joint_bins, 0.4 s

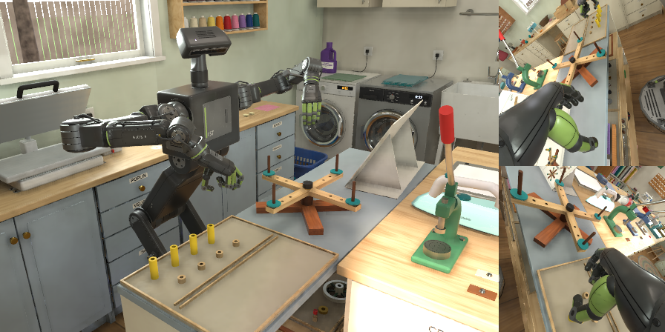R joints 38 97 -31 125 106 -56 -8, 363 -317 137, -2 3 -100, 78 62 0, 31, tips 16 15 107, 16 79 107, 6 44 74, -10 41 66, -21 39 60. L joints 102 91 -76 125 121 -78 -24, 316 289 206, -1 0 -100, -46 89 0, 72, tips 15 -3 124, 21 -90 125, 4 -90 126, -12 -91 121, -28 -93 108. Torso joints 402. Base. Camera 1088 -1209 663, -54 76 -36, 82 57 -2

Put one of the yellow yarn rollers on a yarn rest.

132 150 102 106 153 146 86 82 128 128 128 128 128 128 128 128 128 128 128 128 128 128 128 128 128 128 128 128 128 128 191 128 128 128 128 128 128 128 128 128 128 128 128 128 128 128 128 128 128 128
